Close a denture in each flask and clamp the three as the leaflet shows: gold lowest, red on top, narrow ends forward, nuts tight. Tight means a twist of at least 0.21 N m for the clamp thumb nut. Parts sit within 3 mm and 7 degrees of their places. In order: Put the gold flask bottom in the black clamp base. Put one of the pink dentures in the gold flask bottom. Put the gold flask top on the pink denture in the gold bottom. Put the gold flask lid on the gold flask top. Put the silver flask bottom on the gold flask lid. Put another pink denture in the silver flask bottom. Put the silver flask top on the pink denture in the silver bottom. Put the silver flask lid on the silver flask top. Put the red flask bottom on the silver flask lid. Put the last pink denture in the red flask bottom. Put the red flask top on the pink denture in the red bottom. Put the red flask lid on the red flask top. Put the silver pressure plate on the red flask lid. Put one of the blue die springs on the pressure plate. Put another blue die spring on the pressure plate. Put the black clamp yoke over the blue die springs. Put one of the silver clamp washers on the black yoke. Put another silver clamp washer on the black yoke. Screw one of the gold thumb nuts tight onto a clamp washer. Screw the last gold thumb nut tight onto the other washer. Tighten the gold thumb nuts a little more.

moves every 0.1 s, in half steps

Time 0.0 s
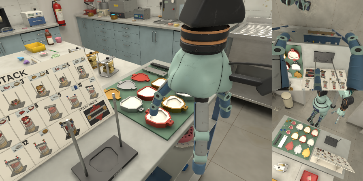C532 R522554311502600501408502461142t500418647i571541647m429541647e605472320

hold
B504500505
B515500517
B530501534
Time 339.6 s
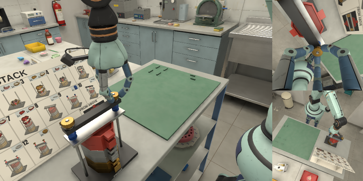C532 R480560348500600500521500598023t500480646i517509646m483509646e565478355

R498500500500512500500
R498500500500512500500
R498500500500512500500
R498500500500512500500
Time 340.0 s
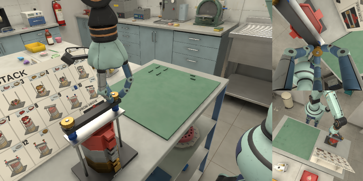C532 R480560348500600500529500596023t500481646i517509646m483509646e565478355

R500500500500512500500
R500500500500512500500
R498498500500512500500
R498498500500512500500
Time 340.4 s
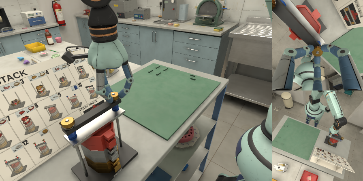C532 R480560348500600500537500593023t500481646i517509646m483509646e565478355

R498500500500520500500
R498500500500528500500
R498500500500520500500
hold
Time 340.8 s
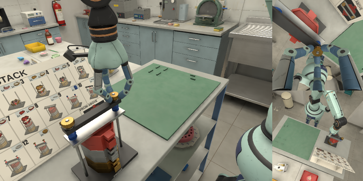C532 R480560348501600500550500587023t500481646i517508646m482507646e565478355

hold
hold
R500500500500508502500
R500500500500514502500
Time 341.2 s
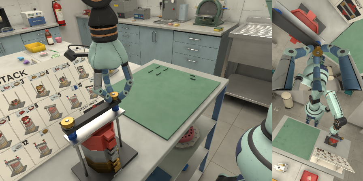C532 R480560348500600500552500586022t500481646i517509646m482507646e565478355

R500500500500516500500m521486486
R498498500500516500500
R498498500500516500500
R498500500500516500500
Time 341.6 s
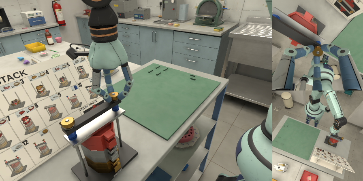C532 R480560347500600500561500579022t500481646i518508646m482508646e565478355

R498500500500510500500
R498500500500504500500
hold
hold
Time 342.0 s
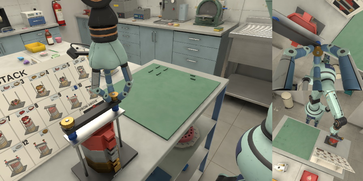C532 R480560347500600500564500576022t500481646i518508646m482508646e565478355

R500500500500512500500i477492487m521486487
R500500502500524500500
R500500502500528500500
R500500502500530500500
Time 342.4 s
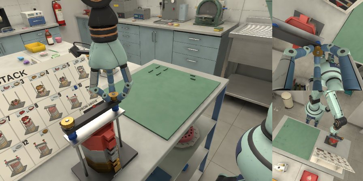C532 R480560347500600500576500565022t500481646i518508646m483508646e565478355

R500500502500530500500
R500500502500530500500
R500500502500530500500
R500500502500528500500
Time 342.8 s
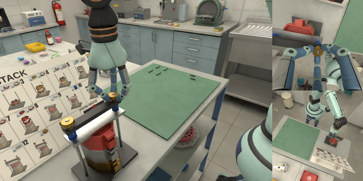C532 R480560347500600500588500547022t500481646i518508646m483509646e565478355

R500500502500522500500i475493487
R500500502500514500500
R500500502500510500500
R500500502500510500500
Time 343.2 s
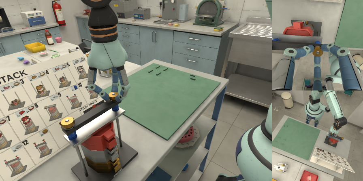C532 R480560347500600500592500539022t500481646i518508646m483509646e565478355

R500500502500510500500
R502500502500508500500i475494487
R502500502500506500500
hold
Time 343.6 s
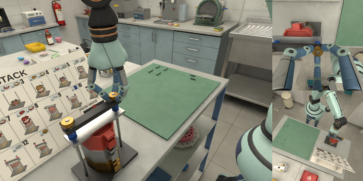C532 R480560347500600500594500533022t500481646i518508646m483509646e565478355

hold
R500500500t500509496i487496494m511492494
Rt500501500i500499500m501500500
R500500500500500500500t500498500i502501500m498501500
Rt500496500i502502500m497501500
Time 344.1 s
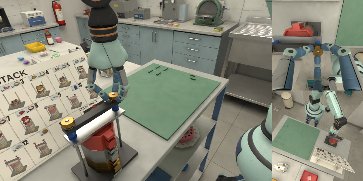C532 R480560347500600500594500533026t500480646i520508646m482510646e565478355

R500500502500498500500
R500500502500494500500i501501500
R500500500500488500500t500500499
R500500498500478500500t500501500
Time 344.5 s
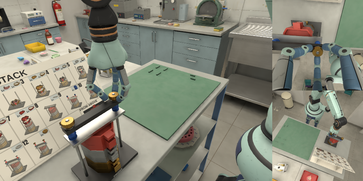C532 R480560348500600500592500540030t500477645i521510646m480510646e565478355

R500500498500444500500
R500500500500408500500t500499501i500502500m499501500
R500500500500394500500m499502500
R500500500500392500500t500498500i500502500
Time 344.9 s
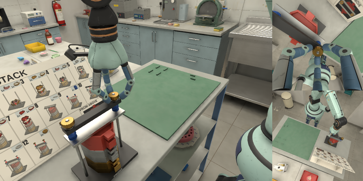C532 R480560347500600500556500583031t500477646i521511646m479511646e565478355

R500500500500392500500t500498500
R500500500500390500500i501501500
R500500500500390500500
R500500500500400500500
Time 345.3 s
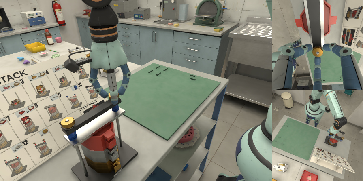C532 R480560347500600500467499594034t500475646i522512646m479512646e565478355

R500500500500438498500
hold
R500500500500496500500
hold
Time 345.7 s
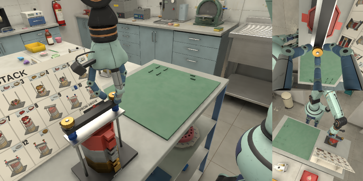C532 R480560347500600501450500587034t500475646i522512646m479512646e565478355

hold
R500500502500502500500t500504500i496498500m503498500
R500500502500504500500
R500500502500504500500i496498500m504498500
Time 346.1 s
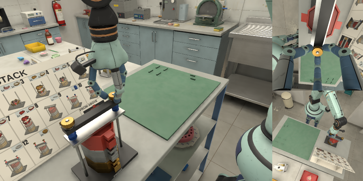C532 R480560348500600500452500588028t500478646i519511646m481511646e565478355

R500500502500506500500t500504500i496498500m504498500
R500500500500508500500t500499500i496498500m504498500
R500500500500510500500t500503499i496498498m504498498
R500500500500516500500t500510495i487493493m512492493
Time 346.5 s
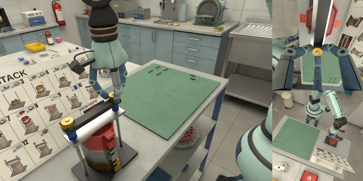C532 R480560348500600500456500590026t500478647i518510647m483511647e565478355

R500500500500522500500t500518492i479489487m520487487
R500500500500522500500t500519491i476488486m522486486
R500500500500524500500
R500500500500524500500i476490486
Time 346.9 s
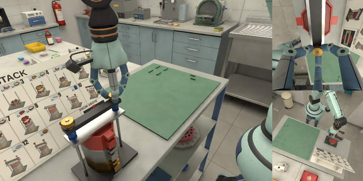C532 R481560348500600500474500597023t500480646i518507646m485511645e565478355

R500500500500524500500i475491486m519484487
R500500500500524500500i474492486
R500498500500524500500
R500498502500518500500i473494486m517482487
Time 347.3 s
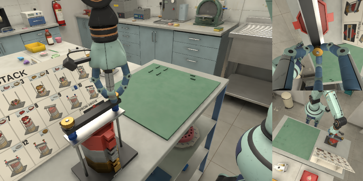C532 R481560348500600500491500600023t500480646i519505646m486513645e565478355

R500498502500512500500
R500498500500510500500i473496486m516480487
R500498500500508500500
R502498500500508500500i473497486m516479487
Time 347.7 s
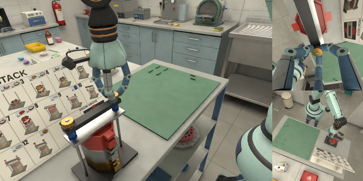C532 R480560348500600500497500600023t500480646i518506646m486513645e565478355

R502498500500508500500
R502498500500508500500m515477486
R502498500500510500500
R502498500500510500500
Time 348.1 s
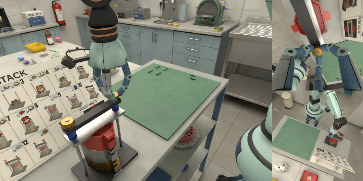C532 R480560348500600500502500600022t500480646i517506645m486513645e565478355

R500500500500500500500i473497487m514476487
hold
Rt501518491i474498487m514475486
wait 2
R502498500t501517492i478494488m515478487
Rt500508497i490498496m508492496
R502496498t500499500i501500500m499500500
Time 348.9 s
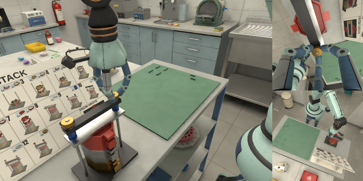C532 R480560348500600500501500600023t500479646i517508646m486512646e565478355

R502494498t500498500i502501500m498501500
R500486500t500496500i503502500m495501500
R500478500t500496500m496501500
R500468498500500500500i502502500
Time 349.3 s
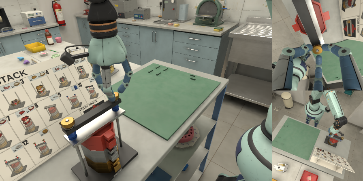C532 R481557348500600500502500600030t500476646i520510646m482514646e565478355

R498458498500496500500i503503500m496500500
R493448493500488500500t500499500
R488448486500478500500t500499500m497499500
R482464480500472500500i501502500
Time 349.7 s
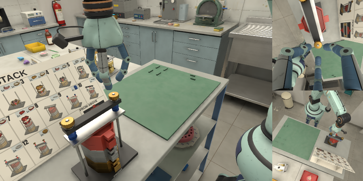C532 R479546346500600500493500600036t500474646i523512646m478514646e565478354

R480486479500468500500m498500500
R480498479500466500500
R482502480500468500500
R483504478500468500500
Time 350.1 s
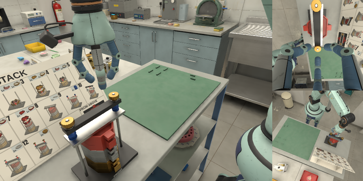C532 R475545342500600500469500595038t500473646i523514646m477514646e561480352

R481506477500466500500
R481506477500466500500
R480506479500468500500
R482506480500468500500
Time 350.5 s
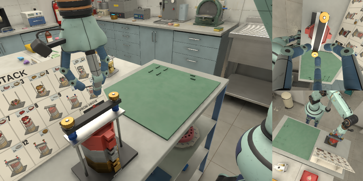C532 R471546337500600500446500584038t500473646i523514646m477514646e557483350

R482508480500468500500
R480508479500466500500
R482510480500466500500
R482508480498468502500
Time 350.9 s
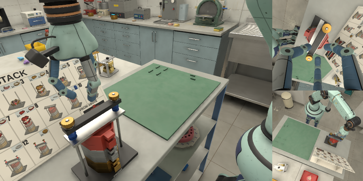C532 R467547333501600501429500570038t500473646i523514646m477514646e552487347

R483508478498468502500
R484508480500472500500
R484508482500474500500
R486506486500474500500
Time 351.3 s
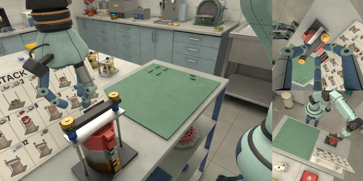C532 R463549328500600500413500550038t500473646i523514646m477514646e548490345

R486508486500474500500
R484508484500474500500
R484508484500476500500
R486508482500474500500
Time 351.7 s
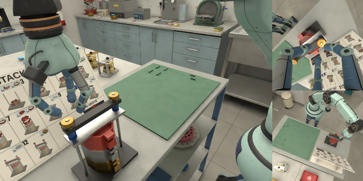C532 R460551325500600500405500532038t500473646i523514646m477514646e545494343

R486508482500474500500
R491504491500484502500
R496502498500494502500
hold
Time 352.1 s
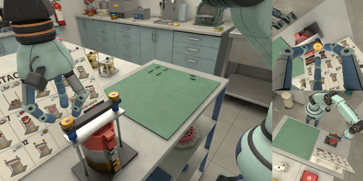C532 R458552322500600500402500519038t500473646i523514646m477514646e543496341

hold
R500514500
R502526498500500498500
R502532498
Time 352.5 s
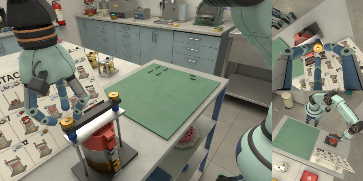C532 R458555322500600500402500519038t500473646i523514646m477514646e543496341

R498528498
R498522500
R500516502
hold
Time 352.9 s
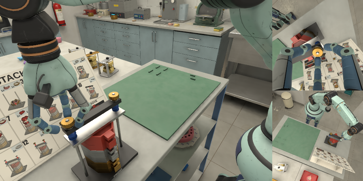C532 R458560322501600500402501519038t500473646i523514646m477514646e542497342

R500502500
hold
hold
R500498502t500505500i497498500m503498500
hold
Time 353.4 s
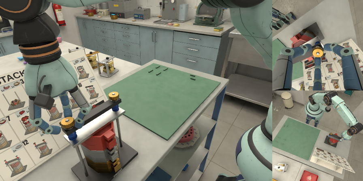C532 R458560322500600500402500519037t500474646i523513646m477514646e542497342

R500498502500502500500
Rt500505500i497498500m503498500
R498500500500504500500t500505500i497498500m503498500
R500500500500506500500m503498500
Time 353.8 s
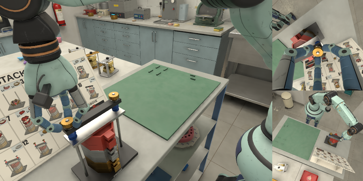C532 R458560322500600500402500522027t500480647i519511646m481511646e542497342

R500500500500510500500t500499500i497498501m503498501
R500502500500514500500t500504498i496498498m503498498
R498502500500518500500t500512495i487493494m512493494
R500500500500522500500t500519491i479488487m520488487
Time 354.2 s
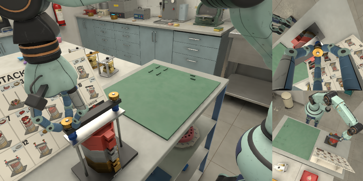C532 R458560322501600500406501533024t500481647i518510646m483511646e542497342

R500500500500522500500t500520490i477488486m522486487
R498500500500522500500m521486487
R498500500500524500500m520485487
R500498500500526502500m519484487
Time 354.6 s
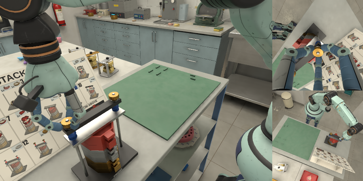C532 R458560322501600500413501549023t500482646i518508646m485513645e542497342

R500500500500524502500i476491486
R500500500500524500500
R500500500500524500500i475493486m517481487
R500500500500524500500
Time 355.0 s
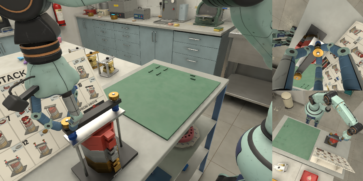C532 R458560322500600500423500563023t500482646i519507645m485513645e543496342

R500498500500518500500
R500498500500512500500i474494486m516479487
R500498500500510500500
R500498500500508500500i474495486m515479487
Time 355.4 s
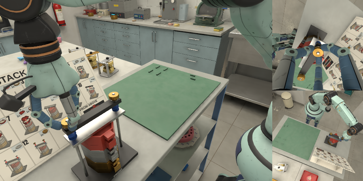C532 R458560322500600500429500570022t500482646i518507645m485513645e543496342

R500498500500508500500
R500498500500510500500
R500498500500510500500i474495487m516478487
R500498500500508500500
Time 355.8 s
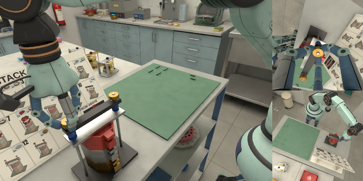C532 R458560322501600500433501574022t500482646i518508645m484512645e542497342

R500498502500508500500
R502498502500510500500
R502498502500510500500
R502498502500510500500
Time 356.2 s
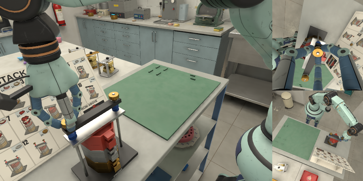C532 R458560322501600500437501578022t500482646i517509645m483511646e542497342

R502498500500516500500t501519490i475495486m516478486
R502498500502522500500
R502498500502524500500
R502498502500524500500
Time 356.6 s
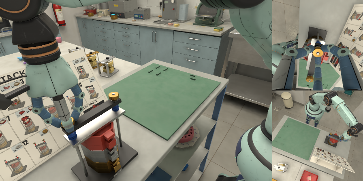C532 R458560322501600500450500586022t500482646i517509645m483511646e542497342

R502498502500526500500
R502500500500524500500
R502500500500518500500
R502498500500512500500
